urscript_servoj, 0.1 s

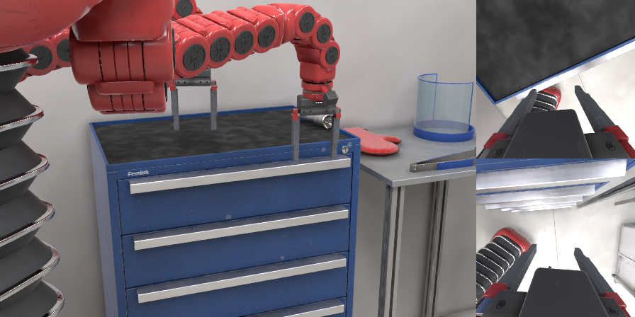R joints -32 36 28 -1 -11 -31 -58, 689 -251 1000, 4 3 -100, 57 -82 0, 78. L joints 36 34 -32 5 12 -38 58, 641 37 1051, 0 0 -100, 42 -91 0, 78. Torso joints 705. Camera -561 -686 1399, 85 43 -30, 45 -89 -1
servoj([-0.5610, 0.6199, 0.4835, -0.0171, -0.1963, -0.5452, -1.0156]) # right
rq_move(8) # right
servoj([0.6290, 0.5919, -0.5634, 0.0835, 0.2048, -0.6616, 1.0077]) # left
rq_move(6) # left
set_torso([0.705])

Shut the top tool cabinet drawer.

halt
